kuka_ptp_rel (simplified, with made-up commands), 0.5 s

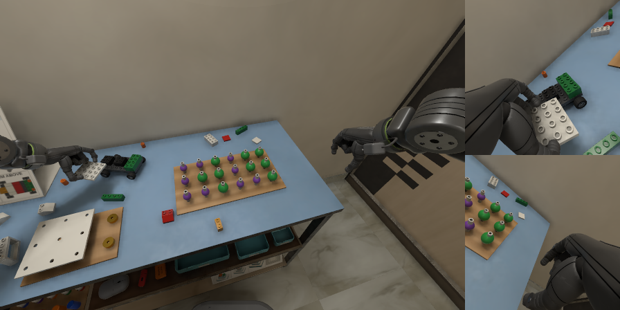R joints 118 81 -106 134 76 -70 45, 433 -270 198, 0 -1 -100, 98 17 -1, 30, tips 13 10 105, 12 69 105, 5 36 63, -8 34 55, -18 33 50. L joints 96 91 -103 99 102 -45 3, 479 436 101, -3 -26 -97, -100 8 1, 36, tips 13 -6 95, 12 -72 96, 5 -37 53, -8 -36 47, -18 -35 43. Torso joints 630. Base. Head 0 46. Camera 133 1 521, 70 0 -72, 0 -100 0

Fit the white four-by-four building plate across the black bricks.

R: PTP_REL {A1 2.66, A2 0.03, A3 -2.68, A4 0.23, A5 0.12, A6 0.30, A7 0.17}
R: GRIP(30.2)
L: PTP_REL {A1 -1.13, A2 -12.06, A3 -4.26, A4 -13.20, A5 7.02, A6 4.38, A7 -5.09}
L: GRIP(20.9)
